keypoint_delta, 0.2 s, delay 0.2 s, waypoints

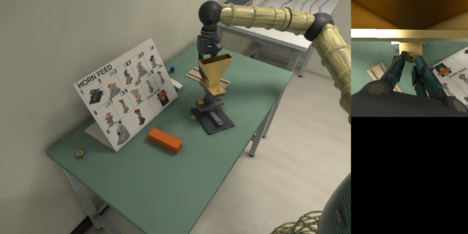R 138 594 875, 2 98 -17, -99 0 -14, 23. Base. Camera 781, 1 70 71, 100 -1 0

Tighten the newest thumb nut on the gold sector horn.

R500501500504499501495499500 B500500499
